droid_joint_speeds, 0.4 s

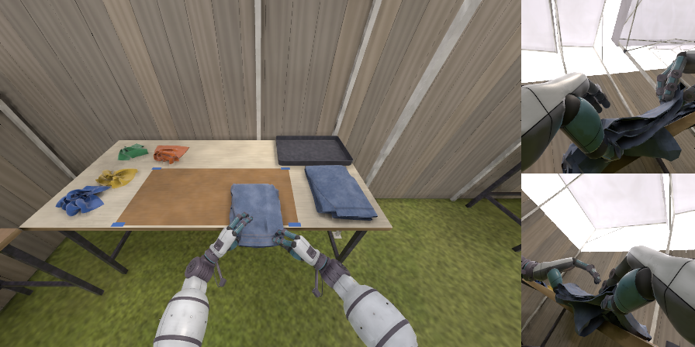R joints -1 31 -24 96 -19 44 45, 482 -75 842, 54 77 -34, 20 28 94, 0, tips 19 45 155, 33 64 155, 5 67 156. L joints -4 4 0 94 131 -50 -122, 540 63 851, 72 -64 -27, -20 18 -96, 77, tips 22 -9 154, 30 -107 155, 6 -106 154. Torso joints 564. Base. Head 0 42. Camera 117 0 1551, 74 0 -67, 0 -100 0

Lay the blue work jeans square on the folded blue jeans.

[0.00, 0.00, 0.00, 0.00, 0.00, 0.00, 0.00, 1.00, 0.000, 0.000, 0.000, 0.000, 0.000, 0.000, 0.000, 0.000, 0.000, -0.01, -0.01, 0.01, -0.02, 0.01, -0.03, -0.03, 0.55, 0.000, -0.015, 0.000, 0.000, 0.018, 0.000, 0.000, 0.019, 0.000, 0.000, 0.000, 0.000, 0.000, 0.00, 0.00]
